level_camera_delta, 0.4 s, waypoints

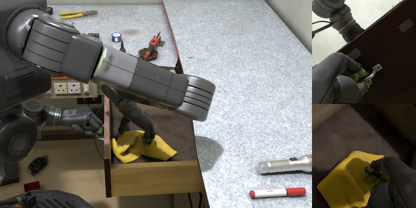R -43 838 948, -26 97 -3, 96 26 14, 63, tips 15 8 124, 21 86 125, 4 86 125, -13 86 121, -27 88 109. L -157 837 946, 65 76 1, -76 65 -7, 0, tips 16 -50 121, 23 -54 125, 5 -46 122, -10 -43 56, -22 -42 51. Camera 1487, 2 60 80, 100 -4 0

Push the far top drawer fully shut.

R512441502500500500501t500500500i500500500m500500499r500500500l500500500 L499499500t506467477i496520490m499512492r500500500l500500500
